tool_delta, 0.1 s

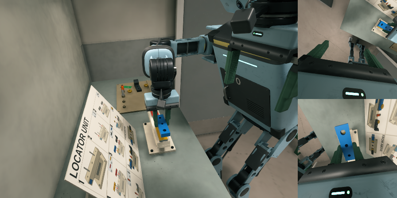R 25 406 505, -1 100 1, -99 -1 -16, 32. L 194 168 300, 0 100 0, -36 0 93, 110. Base. Camera 1407, -3 51 86, 100 5 0

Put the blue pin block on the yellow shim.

R500500501500500500468 L500500500 B500500500
